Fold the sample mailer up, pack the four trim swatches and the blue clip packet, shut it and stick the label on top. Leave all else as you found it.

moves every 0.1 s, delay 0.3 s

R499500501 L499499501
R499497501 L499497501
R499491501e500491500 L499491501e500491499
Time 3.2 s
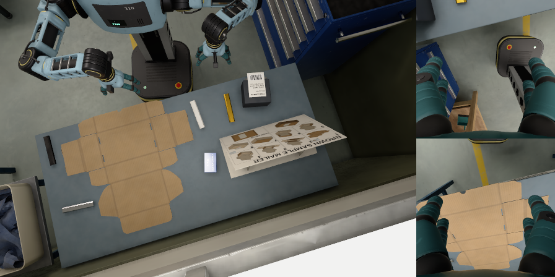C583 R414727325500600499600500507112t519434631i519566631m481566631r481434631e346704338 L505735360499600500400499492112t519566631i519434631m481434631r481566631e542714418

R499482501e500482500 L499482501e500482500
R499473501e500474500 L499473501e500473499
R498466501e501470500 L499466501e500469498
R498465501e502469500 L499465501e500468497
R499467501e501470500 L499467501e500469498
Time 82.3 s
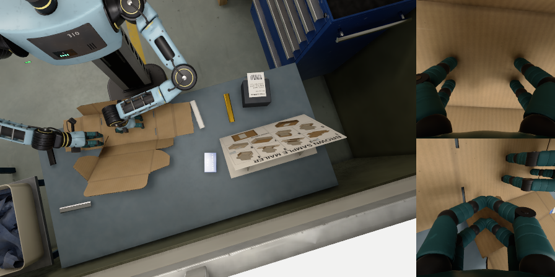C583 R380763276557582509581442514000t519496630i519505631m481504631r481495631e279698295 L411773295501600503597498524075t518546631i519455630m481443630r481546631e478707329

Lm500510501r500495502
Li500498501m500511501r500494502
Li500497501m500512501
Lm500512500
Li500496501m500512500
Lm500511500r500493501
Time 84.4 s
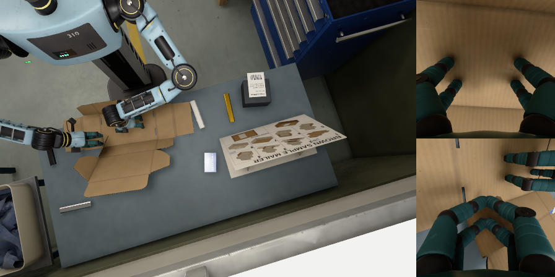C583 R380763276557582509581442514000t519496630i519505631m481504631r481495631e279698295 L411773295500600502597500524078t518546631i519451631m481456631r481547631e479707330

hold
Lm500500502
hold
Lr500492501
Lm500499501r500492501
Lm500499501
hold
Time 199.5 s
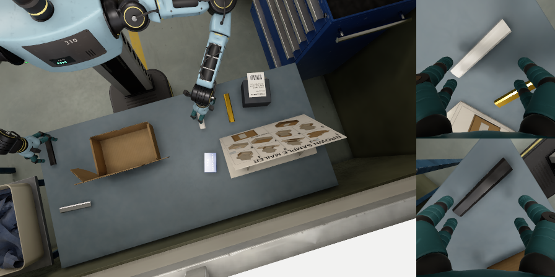C583 R321761266501600499560500580080t519453632i519549632m481549632r481451631e265673307 L495761312501600500566500575080t519548632i519451631m481451632r481549632e509674381

R486510515500526500500t500511500i500489500m500489500r500511500 L488511515t500489500i500511500m500511500r500489500
R481514521t500511500i500489500m500489500r500511500 L485515521t500489500i500511500m500511500r500489500
R480516522t500505499i500490499m500490499r500506499 L484518522500502500500t500495499i500505499m500505499r500489499
R484521518t500504499i500494499m500494499r500505499 L487522518t500495499i500505499m500505499r500495499
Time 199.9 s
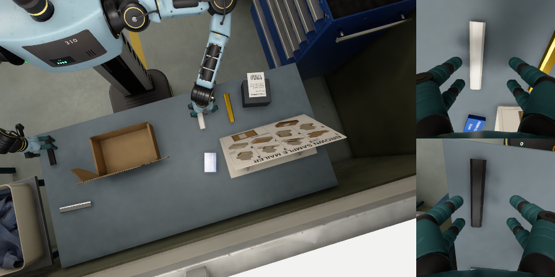C583 R319763268501600499594500534056t519466632i519537632m481537632r481463632e265671308 L493762314500600500597500525056t519536632i519464631m481463632r481538632e509673381

R488525513t500502499i500497499m500497499 L490525513t500499500i500501500m500501500
R493524507t500506499i500494499m500494499r500507499 L495524507t500496499i500506499m500506499r500496499
R497519504t500501500i500498500m500498500r500502500 L498519504t500499500i500503500m500503500r500497500
R499512503t500503500i500493499m500493499r500506499 L499512502t500497499i500505499m500505499r500495499
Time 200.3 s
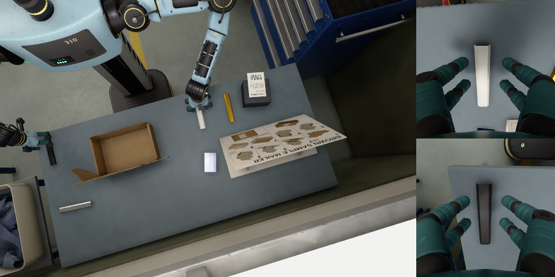C583 R314769274500600499595500531040t519472631i519529631m481528631r481470631e264669311 L489769320501600500597500523042t519529631i519470631m481470631r481530631e509674382

Rt500498501i500501501m500501501r500499501 Lt500501500i500500501m500500501r500500501
Lt500500501r500500501
Rt500504501i500497501m500497501r500503501 Lt500496501i500504501m500504501r500496501
hold
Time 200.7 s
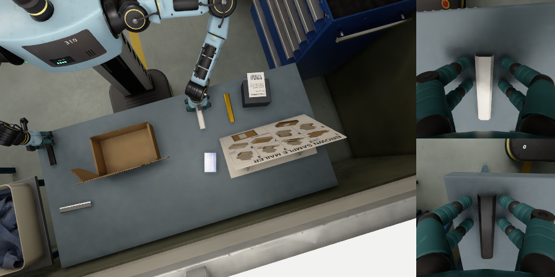C583 R313774275500600499595500532033t518475630i519524630m481524630r481475630e264671310 L488774321501600500597499523037t519527630i519473630m481474631r481526630e509676381

Ri500496500m500495500r500505500 Lt500495500i500505500m500505500r500495500
Rt500505500i500495500m500495500r500505500 Lt500495500i500505500m500506500r500495500
Rt500506500i500495500m500495500r500505500 Lt500495500i500505500m500506500r500494500
Ri500495500m500495500r500505500 Lt500495500i500505500m500506500
Rt500506500i500495500m500495500r500505500 Lt500495500i500505500m500506500r500495500
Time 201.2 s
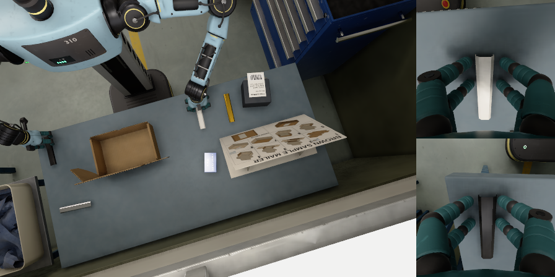C583 R313774275500600499595500532030t518477631i519523631m481522631r481478631e264671310 L488773321501600500597499523033t519525631i519475631m481476631r481523631e509676381

R501503500t500506500i500495500m500495500r500501500 Lt500495500i500505500m500506500r500495500
Rt500502499i500498499m500497499r500503499 Lt500495500i500505500m500506500r500499500
R501503500t500505498i500493497m500492497r500508497 L501503500t500495500i500505500m500501500
R501502500 L501502500t500499500i500502500m500503499r500497499
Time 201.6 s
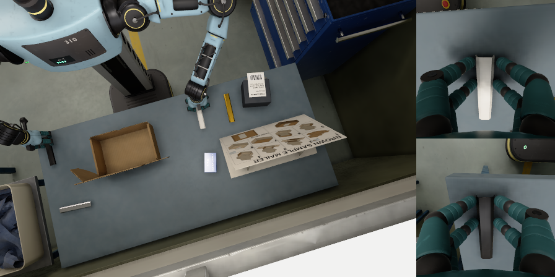C583 R313774275500600499595500532022t518481632i519519631m481519632r481481632e264671310 L488773321501600500597500523025t519520631i519479631m481480632r481519631e509676381

R500501502i500494498m500493498 L500501503t500496498i500507497m500508497r500491497
R499501505 L499500508t500496498i500508497m500510497
R497500512 L497500518m500509497
R495500520 L495501528i500506498
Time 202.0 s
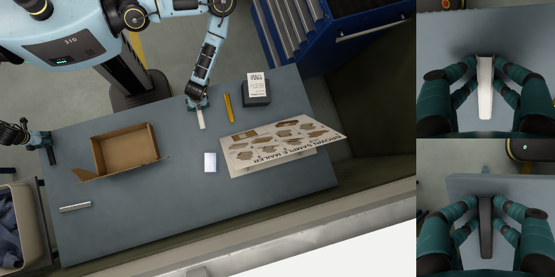C583 R313774275500600499595500532020t518482631i519518631m481518631r481482631e264671310 L488773321500600500597500523021t519518631i519481632m481481632r481518631e509676381

R493500526 L492501537
R491501531 L490501543
R491501531 L489501545
R490500531 L489500544
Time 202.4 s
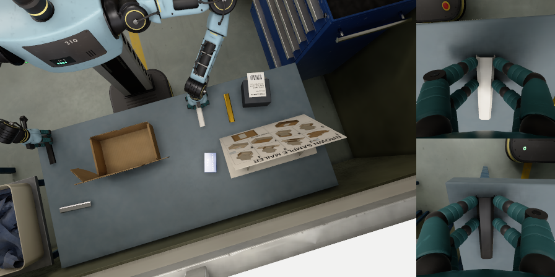C583 R312774279500600499595500532020t518482631i519518631m481518631r481483631e264667311 L487773326501600500597500523019t519517631i519482631m481482631r481517631e508671384

R491500527 L491500539
R493500522 L493500531
R495501515m500493498r500505499 L495500521
hold
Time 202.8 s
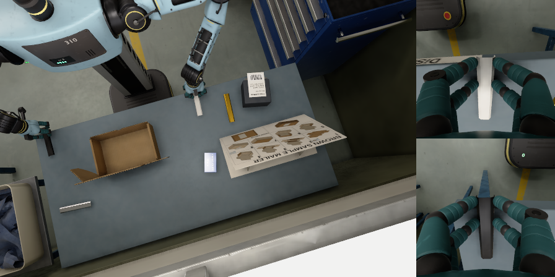C583 R309774288500600498595500532020t518482631i519518631m481518631r481483631e263662314 L484773340501600499597499523019t519517630i519482631m481482631r481517631e507662388

Rr500505499 L499501505
Lm500504499
R500500500t500502500i500498500m500496499r500505499
hold
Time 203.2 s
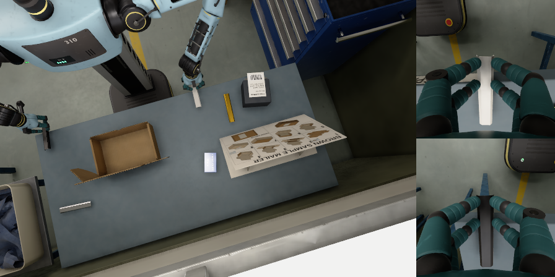C583 R307774293500600498595500532011t518486630i519513629m481515630r481485630e263660315 L482773347501600499597500523011t519514630i519487629m481487630r481514630e506659389

Rt500501500
hold
hold
hold
hold
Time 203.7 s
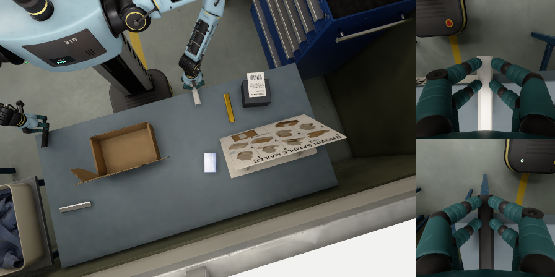C583 R307774293500600499595500531008t518487630i519511629m481513630r481486630e263660315 L482773347500600500597500523011t519514630i519487629m481487630r481513630e506659389

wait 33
R500499500 L500500500
R500498499 L500499499
R500497499 L500498499
R500497499 L500497499
R500497499 L500497499
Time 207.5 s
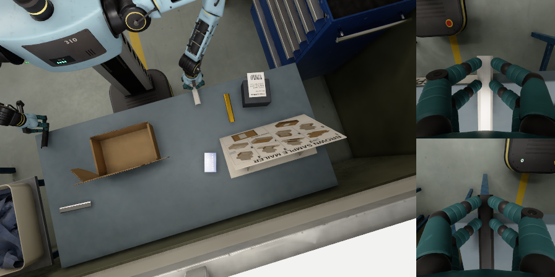C583 R307774293500600499595500531008t518487630i519511629m481513630r481487630e263659316 L482773347500600500597500523011t519514630i519487629m481487630r481513630e506659389

R500497499t500502500i500498500m500496499r500504499 L500497500t500499500i500502500m500503499r500497499
R500497499 L500497500
R499497499t500501500 L500497500t500499500
Rt500497500i500503500m500503500r500497500 Lt500502501i500497501m500497501r500503501
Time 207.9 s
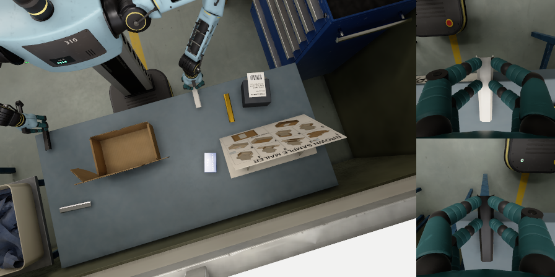C583 R307772293500600499595500531008t518487630i519511629m481513630r481488630e263659316 L482772346501600500597500523011t519514630i519487629m481488629r481511629e506658389

Rt500490501i500511502m500511502r500489502 Lt500508501i500490502m500490502r500510502
R500499500t500486501i500516502m500516502r500484502 L500499500t500512501i500486502m500485502r500515502
Ri500514502m500514502r500486502 Li500488502m500486502r500514502
Li500492501m500491501r500509501
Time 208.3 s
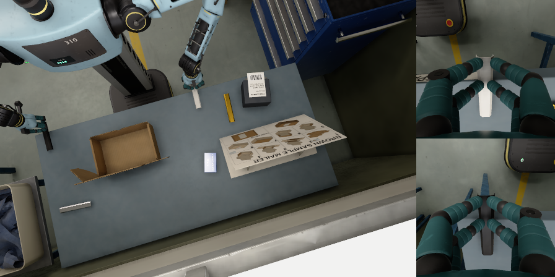C583 R307772292500600499595500532007t518487630i519510629m481511629r481490629e263658316 L482771346500600500597500523010t519514630i519488629m481489629r481511629e506658389

Li500496500
Ri500502500r500498500
hold
hold
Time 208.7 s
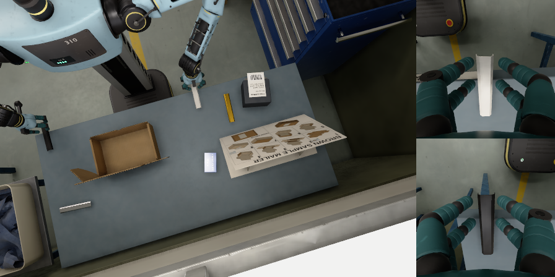C583 R307771292500600499595500532034t518475631i519525631m481525631r481475631e263658316 L482771346500600500597500523034t519525631i519475631m481475631r481525631e506657389

R497502508500499500500t500501500i500499500m500499500r500501500 L497503506500499499500i500501500m500501500r500499500
R495504513500498500500 L495505511
R495508514 L495509511500499500500
R497510509 L498510507
R499508504 L500508503
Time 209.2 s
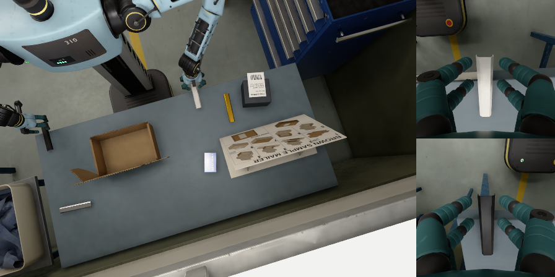C583 R306772294500600499595500532035t518475631i519525631m481525631r481475631e263657316 L482772347501600500597499524035t519526631i519475631m481475631r481525631e506658389

hold
hold
Rt500504500i500495500m500495500r500506500 Lt500496500i500505500m500505500r500495500
hold
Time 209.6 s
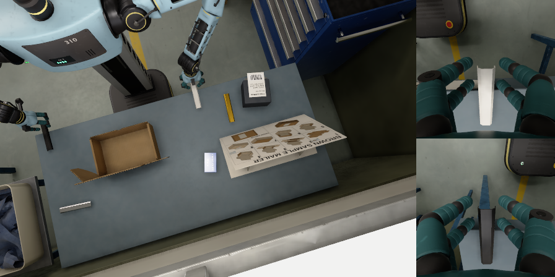C583 R306775296500600499594500533034t518475631i519525631m481525631r481475631e263659316 L481774349501600500597499524034t519526631i519475631m481475631r481525631e506659389

Rt500504500i500495500m500495500r500506500 Lt500496500i500505500m500505500r500495500
Rt500504500i500495500m500495500r500504500 Lt500496500i500505500m500505500r500495500
Rt500501500i500498499m500498499r500503499 Lt500496500
Rt500503499i500494498m500493498r500507498 Lt500501500i500501500m500501500r500499500
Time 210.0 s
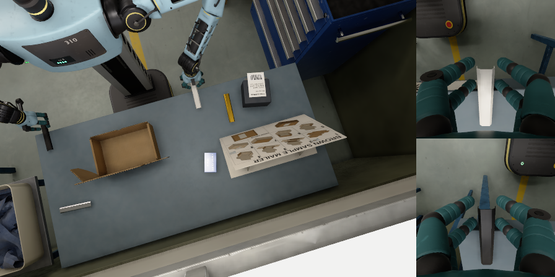C583 R305775296500600499594500533026t518479631i519521631m481521631r481480631e263659316 L481775349501600500597499524026t519522631i519479631m481479631r481521631e506659389

Lt500498499i500505498m500506498r500494498
Rt500504499i500494499m500492498r500508498 Li500505498m500507497r500493497
Ri500496499 Lt500496499i500506498m500508497r500492497
Lr500492498
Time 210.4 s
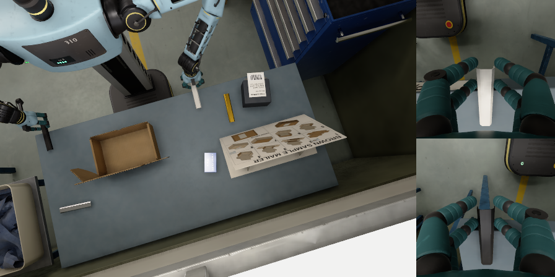C583 R305775296500600499594500533018t518482630i519516630m481520631r481482631e263659316 L481774349501600500597499524021t519520631i519482631m481480631r481520632e506659389

hold
Lm500507498
hold
hold
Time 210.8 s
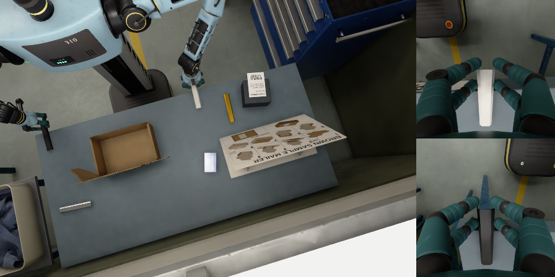C583 R306775296500600499594500533012t518485630i519512629m481519631r481482631e263659316 L481775349501600500597499524013t519516630i519487629m481481631r481519631e506659389

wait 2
R499500503 L499500503
R499501505 L499500506
R499501506 L498500507e498498505
R499501505 L498499507
hold
R499500502m500493498
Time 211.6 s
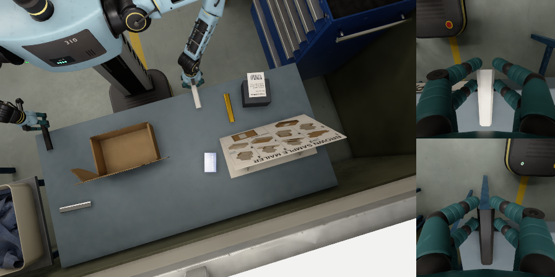C583 R305775297500600499594500533012t518485630i519512629m481519631r481482631e263658316 L481775350501600500597499524012t519516630i519488629m481481631r481519631e506659389

Rt500498501i500503501m500496499r500504499 L499500501t500502501i500497501m500504499r500496499
Rt500494501i500508501m500501499r500498499 Lt500505501i500492501m500499499r500501499
Rt500491501i500512502m500505500r500494500 Lt500508501i500488502m500495500r500505500
Rm500505500r500494500 Li500489502m500494500r500506500
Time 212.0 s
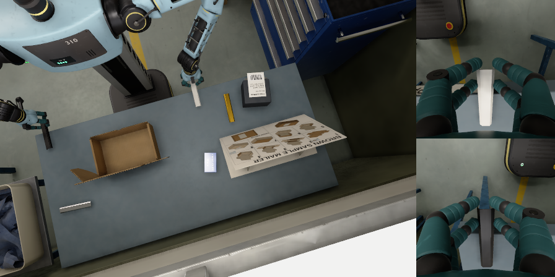C583 R305775298500600499594500533012t518485630i519512629m481519631r481482631e263658316 L481774351501600500597499524012t519516630i519488629m481481631r481519631e505658390

Rr500495500 Li500493501r500505500
Lm500497500r500503500
Rr500499500 Lm500499500r500501500
hold
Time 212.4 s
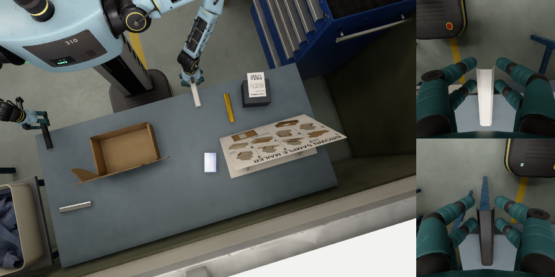C583 R305775298500600499594500533030t518476631i519522631m481523631r481477631e263658316 L481774351501600500597499524030t519524631i519477631m481477631r481523631e505659390

hold
R502500495 L501500495
R505500491 L502500490
R506500488 L503500488
R505500490 L502500489
R503500493 L502500493
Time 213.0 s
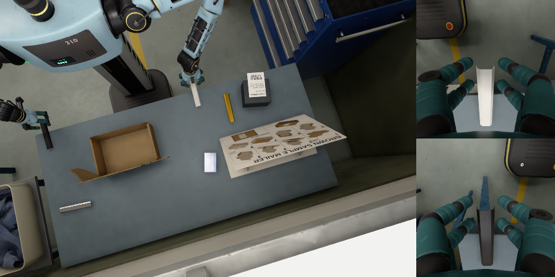C583 R305775297500600499594500533033t518475631i519524631m481525631r481475631e263659316 L481774351501600500597499524033t519524631i519475631m481475631r481525631e506659390

hold
L500500499
Rt500504500i500495500m500495500r500505500 Lt500496500i500505500m500505500r500495500
hold
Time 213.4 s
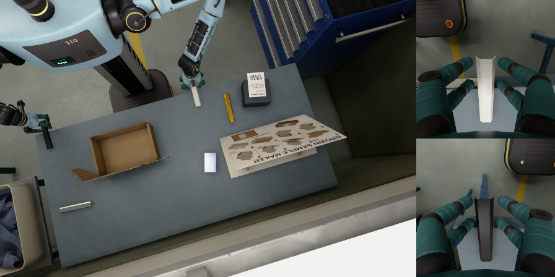C583 R307775294500600499594500533033t518475631i519524631m481525631r481475631e263661315 L482775347501600500597499524033t519524631i519475631m481475631r481525631e506661389

Rt500504500i500495500r500505500 Lt500496500i500505500r500495500
Rt500504500i500495500m500495500r500505500 Lt500496500i500505500m500505500r500495500
Rt500504500i500495500m500495500r500505500 Lt500496500i500505500m500504500r500495500
Rt500499500i500500499m500498500r500501500 Lt500498500i500501500m500505500r500499500
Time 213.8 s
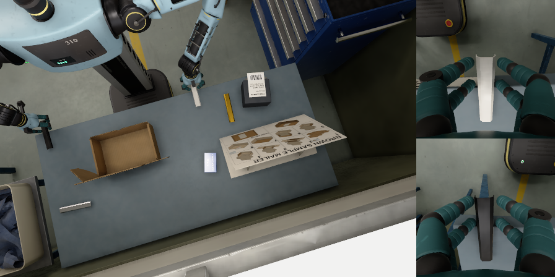C583 R307775294500600499594500533026t518479631i519520631m481521631r481479631e263661315 L482775347501600500597499524026t519521631i519479631m481479631r481521631e506661389

Rt500503499i500495498m500495498r500506498 Lt500498499i500505498m500503499r500495498
Rt500504498i500493497m500493497r500508497 Lt500496498i500508497m500506497r500492497
Ri500493498m500494498
Rr500507498 Li500507498m500506498r500493498
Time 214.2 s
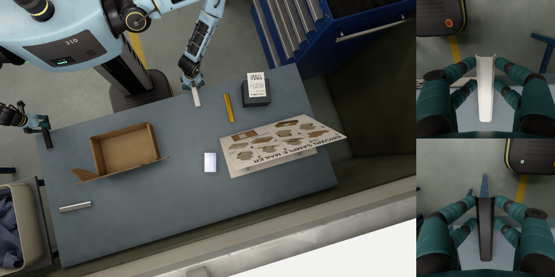C583 R307775294500600499594500533024t518480631i519519631m481519632r481480632e263661315 L482775347501600500597499524023t519519631i519480632m481481631r481520632e506661389

Rm500494498 Lt500497499
hold
hold
R500497501 L500497500
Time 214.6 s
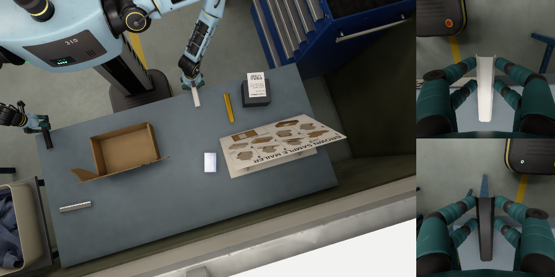C583 R307775294500600499594500533022t518481630i519519631m481519631r481481631e263661315 L482775347501600500597499524022t519519630i519481631m481481631r481519631e506661389

R500494501 L500494500
R500490500 L500490500
R501488497 L500488498
R506489488 L500488487
R512490477 L500490475
R518492468 L501492463
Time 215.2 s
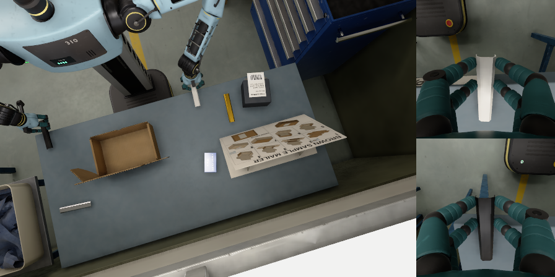C583 R307773294500600499594500533022t518481630i519519631m481519631r481481631e263659316 L482773347501600500597499524022t519519630i519481631m481481631r481519631e506659390

R522493464 L501494457
R520495468 L501495461
R516497475 L500497470
R510498485 L500498483
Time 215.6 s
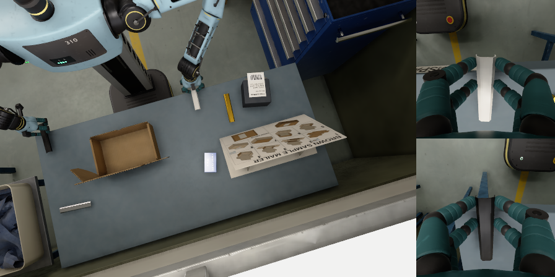C583 R311770286500600499594500533022t518481630i519519631m481519631r481481631e263663314 L482769338501600500597499524022t519519630i519481631m481481631r481519631e507663388

hold
L500499499
hold
hold
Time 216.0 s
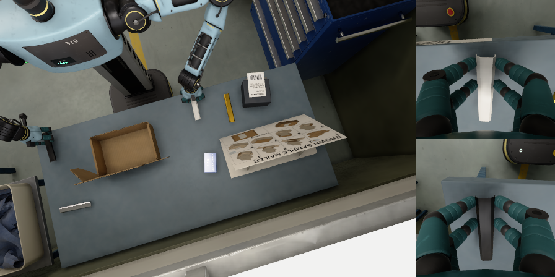C583 R316769278500600499594500533022t518481630i519519631m481519631r481481631e264669311 L482769329500600500597499524022t519519630i519481631m481481631r481519631e508669385

R507491498
R515481495500501500500
R526468491500502500500
R535460490
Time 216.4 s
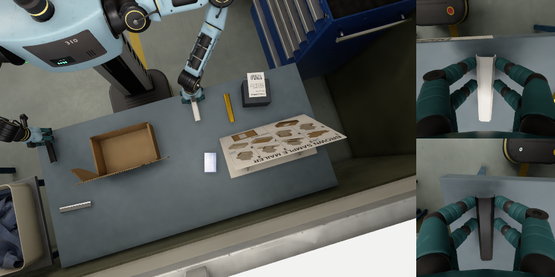C583 R317769278500600499594500533022t518481630i519519631m481519631r481481631e264669311 L482768328501600500597499524022t519519630i519481631m481481631r481519631e508669385

R543457489500502500500
R548459490500502500500 L499499500
R553466494 L497494497500499500500
R556474499500502499500 L494489493
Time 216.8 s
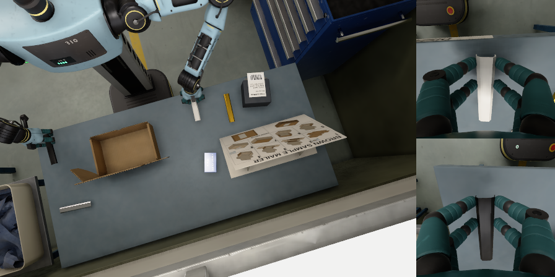C583 R325759275500600499595500531022t518481630i519519631m481519631r481481631e265672308 L482768328501600500597499524022t519519630i519481631m481481631r481519631e508669385

R560484504 L489481487
R562491508 L485476483499499500500
R564496510499500500500e553546460 L482473480500498500500
R564498511 L482473478
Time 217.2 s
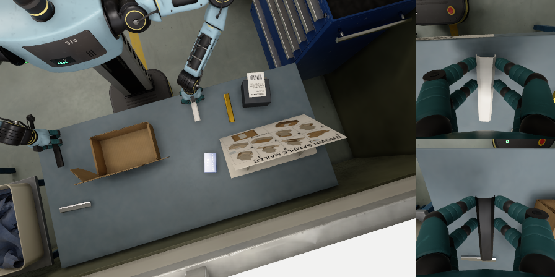C583 R343748273500600499596500529022t518481630i519519631m481519631r481481631e273687296 L481766327501600500597499525022t519519630i519481631m481481631r481519631e508669385

R565500508 L480474478500498500500
R565501504 L479475478
R563503495 L476476478
R559507489 L475478478500499500500
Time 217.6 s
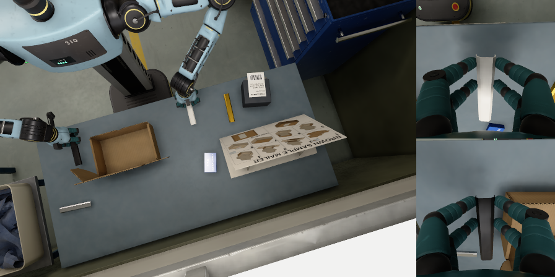C583 R364746276500600499596500529022t518481630i519519631m481519631r481481631e291701284 L476758320501600500596499527022t519519630i519481631m481481631r481519631e509673381

R548522486 L471481479
R535538488 L468484481500499500500
R518552492 L465487482499499500500e494529464
R505556496 L463491483e492528462
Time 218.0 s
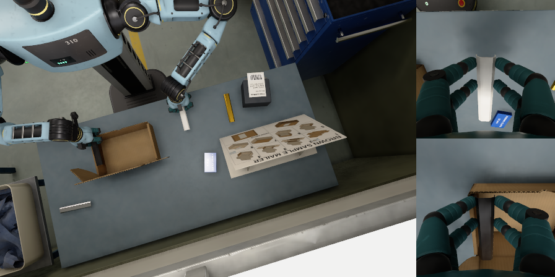C583 R385748274499600499596501529022t518481630i519519631m481519631r481481631e312708277 L468750312501600500596499528021t519519630i519481631m481481631r481519631e509682374

R498550499 L461495483
R497539500t500502500i500495499m500495498r500505498 L461497484
R498524500t500501500i500498500m500498500r500502500 L462499484
R498512500t500499500i500501500m500501500r500499500 L462500484
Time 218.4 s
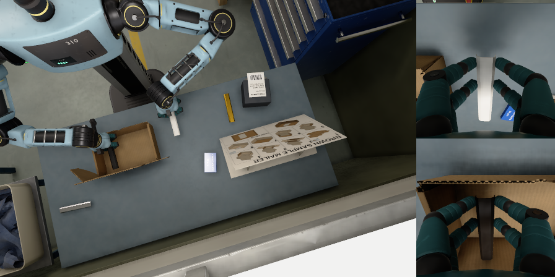C583 R392764271499600499596501529022t518481630i519519631m481519631r481481631e316713280 L457746306501600500596499529021t519519630i519481631m481481631r481519631e507691362

Rt500498500i500503500m500503500r500497500 L463500484
R498499501 L462500484
R499487501 L463500483
R499472501i500502500m500502500r500498500 L464501481
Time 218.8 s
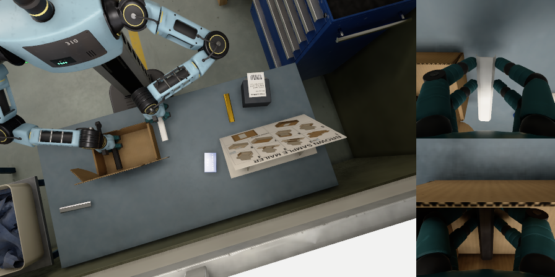C583 R392772271500600499596500529024t518480631i519520631m481520631r481480631e316715281 L445746300501600500596499529021t519519630i519481631m481481631r481519631e501700348

R500454500t500499500 L467501477
R498443500t500498500i500502500r500498500 L470503474e475504467
R488441499501497500500r500499500 L474507473e477501471
R475447496501493500500m500501500r500499500 L478513474
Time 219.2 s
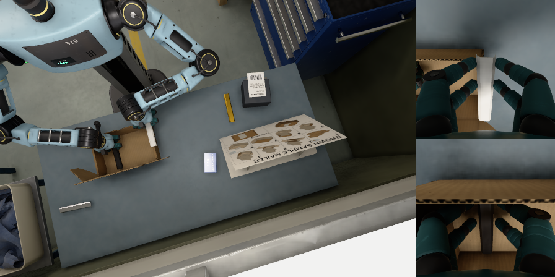C583 R391767271500600498596500529028t518478631i519522631m481522631r481478631e315713280 L433747294501600500596499529021t519519630i519481631m481481631r481519631e493706336

R457464493501488501500i500501500r500499500 L482521477
R443481490500485501500t500499500i500501500m500502500r500498500 L487528481
R434493486500482501500i500501500 L492534488
R431498482500480501500t500498500i500502500m500502500 L496538494
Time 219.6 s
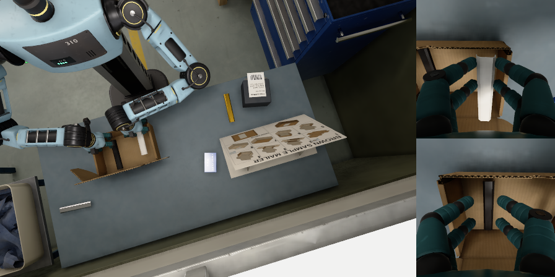C583 R387749270501600499594499533031t518477631i519523631m481523631r481477631e310706277 L425750285501600500596499529021t519519630i519481631m481481631r481519631e485707328

R437500478501478501500 L498539499
R447501474500477501500r500499500 L500538501
R460502469500477501500 L501533501
R470503465500476501500t500499500i500501500m500501500r500499500 L502526501t500498500i500505499m500505499r500496499
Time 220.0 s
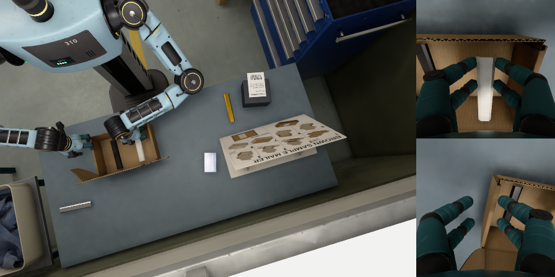C583 R366746265501600499586500552034t518475631i519525631m481525631r481475631e290698283 L422761280501600500596499529021t519519630i519481631m481481631r481519631e482710327

R477503462500476501500 L501515502t500499500i500502500m500502500r500498500
R480504461500476500500t500499500i500501500m500501500r500499500 L501507502t500501500i500499500m500499500r500501500
R481504461499476500500i500501500m500501500r500499500 Lt500503500i500497500m500497500r500503500
R483504464499477500500
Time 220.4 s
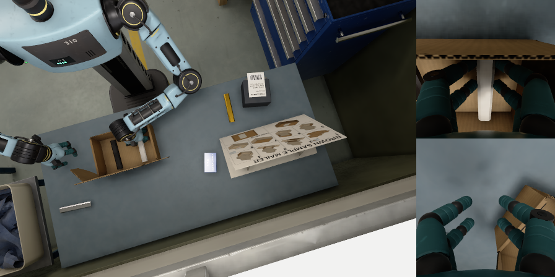C583 R353747254501600500569500573036t518474631i519526631m481526631r481474631e283693286 L422771280501600500596499529022t519519631i519481631m481481631r481519631e480713329

R488503475499484501500
R494501487 Lt500499500
Lt500499500
R500499500499499500500
